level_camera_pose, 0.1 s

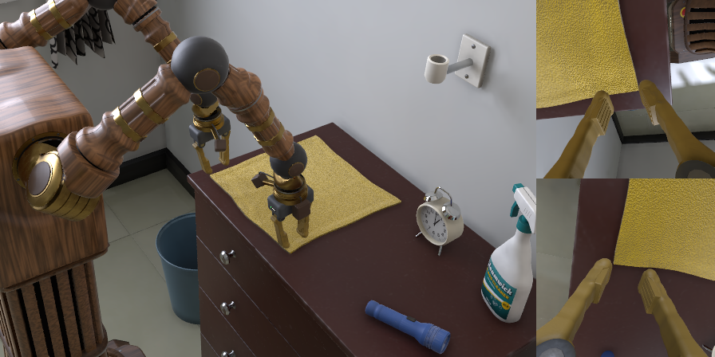R 84 1033 1128, 9 99 7, 81 -12 57, 32. L -94 1034 1377, 10 99 8, -81 12 -58, 32. Camera 1943, 2 62 79, 100 -3 0
R521758532509599507581488557032 L476759594510599508419512442032

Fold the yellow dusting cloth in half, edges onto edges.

R521766532512599508580486558024 L477766595512599509420515442024
